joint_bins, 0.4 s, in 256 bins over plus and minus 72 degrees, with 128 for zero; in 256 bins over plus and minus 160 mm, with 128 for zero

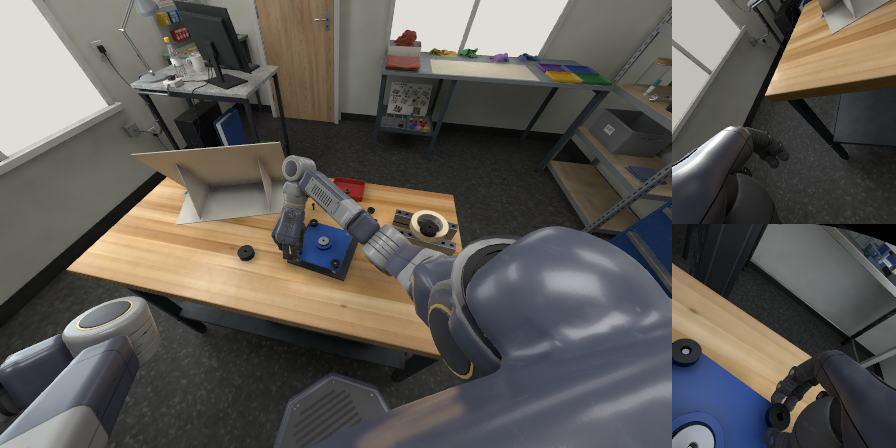R joints 16 52 -37 57 65 -115 -106, 488 -127 866, 0 0 -100, -67 74 0, 23, tips 15 25 125, 24 62 126, 6 64 125, -10 41 66, -22 40 59. L joints 3 63 77 101 -26 -107 -85, 410 472 944, 0 0 -100, -100 -1 0, 73, tips 15 -3 125, 24 -91 126, 6 -91 126, -10 -40 66, -21 -39 60. Torso joints 580. Base. Head -30 50. Camera 101 -38 1437, 56 -32 -76, -50 -87 0

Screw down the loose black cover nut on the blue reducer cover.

138 114 133 150 125 143 167 16 128 134 126 127 124 127 128 125 127 128 128 124 129 128 125 128 128 128 128 128 128 128 194 128 128 128 128 128 128 128 128 128 128 128 128 128 128 128 127 128 128 128 128 128
